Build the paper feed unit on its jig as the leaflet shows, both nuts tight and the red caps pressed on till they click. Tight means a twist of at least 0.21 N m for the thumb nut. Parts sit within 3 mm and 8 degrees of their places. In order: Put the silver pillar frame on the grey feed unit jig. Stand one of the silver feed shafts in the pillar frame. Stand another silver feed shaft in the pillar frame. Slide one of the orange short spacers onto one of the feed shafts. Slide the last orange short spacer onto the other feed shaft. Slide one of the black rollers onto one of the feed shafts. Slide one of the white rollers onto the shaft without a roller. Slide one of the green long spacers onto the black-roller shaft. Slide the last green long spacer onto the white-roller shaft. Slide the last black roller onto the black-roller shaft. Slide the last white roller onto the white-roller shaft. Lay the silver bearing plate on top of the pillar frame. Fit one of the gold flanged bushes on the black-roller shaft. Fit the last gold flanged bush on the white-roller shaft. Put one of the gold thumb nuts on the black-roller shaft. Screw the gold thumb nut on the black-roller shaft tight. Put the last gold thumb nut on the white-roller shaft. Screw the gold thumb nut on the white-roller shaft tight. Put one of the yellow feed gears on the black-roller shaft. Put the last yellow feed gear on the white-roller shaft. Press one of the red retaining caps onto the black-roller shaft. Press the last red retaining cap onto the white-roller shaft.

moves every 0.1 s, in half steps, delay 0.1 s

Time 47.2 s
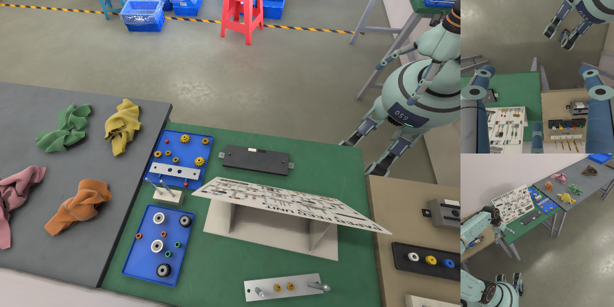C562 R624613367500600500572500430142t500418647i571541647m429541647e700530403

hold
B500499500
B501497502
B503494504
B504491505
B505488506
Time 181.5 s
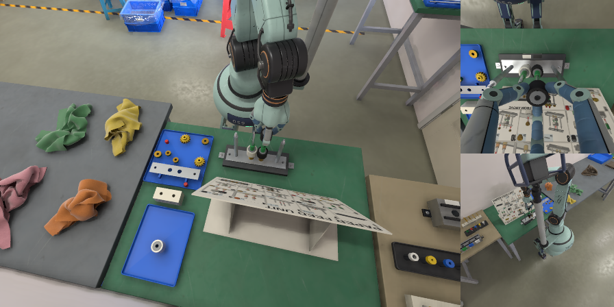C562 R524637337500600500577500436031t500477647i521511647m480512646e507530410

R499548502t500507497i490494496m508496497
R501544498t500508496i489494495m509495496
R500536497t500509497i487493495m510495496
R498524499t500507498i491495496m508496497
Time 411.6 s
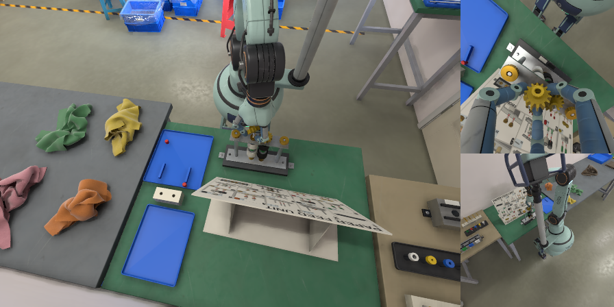C562 R516638339500600500600500495030t500474646i521514645m485510643e508530412

Rt500496501i502503500m499501500
Rt500493501i505506501m497502500
hold
Rm496502500
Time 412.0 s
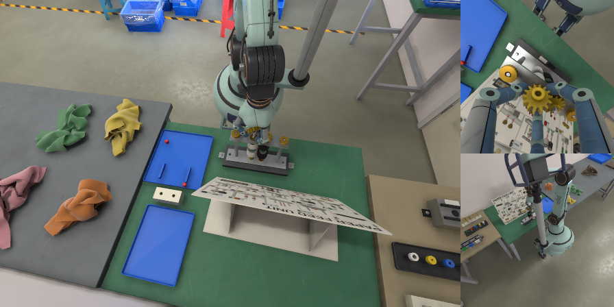C562 R516639339500600500600500495030t500474646i521513644m484510643e508530411

Rm497502501
hold
Ri501500500m497502501
Rt500499501i502500501m496502502
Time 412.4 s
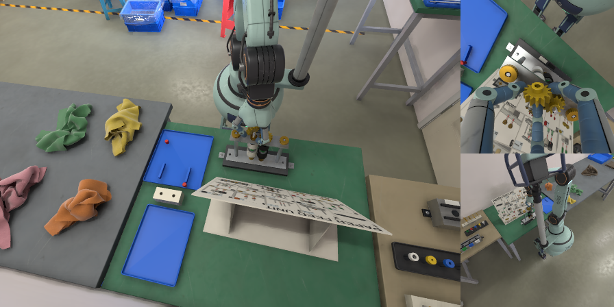C562 R516639339500600500600500495038t500471645i523516645m480512644e508530411

hold
Rt500499501i502500501m496502502
Rt500499500i502500501m496501501
Rt500499500m497501501
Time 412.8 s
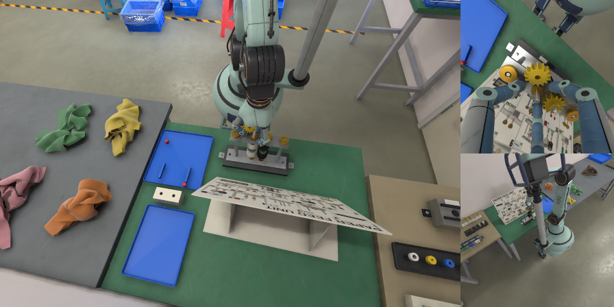C562 R516639339500600500600500495042t500470646i525516646m477514646e508530411

hold
Rm498501500
Rm499501500
Ri501500500
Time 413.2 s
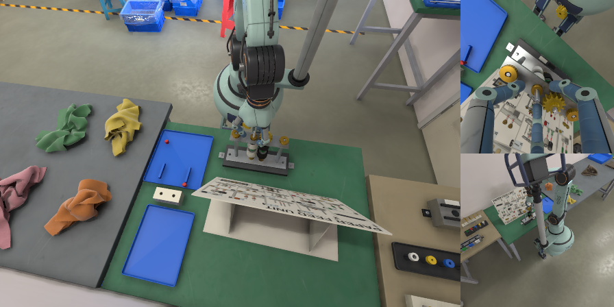C562 R516639339500600500600500495045t500469646i527516646m474515646e508530411

hold
hold
hold
hold
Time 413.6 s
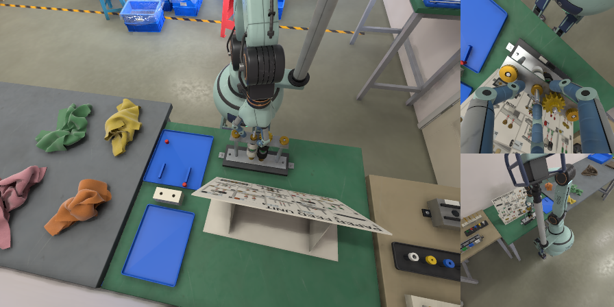C562 R516639339500600500600500495046t500469646i527516646m473516646e508530411

R500476500
R494452501
R473442500500502500500
R447446499500506500500
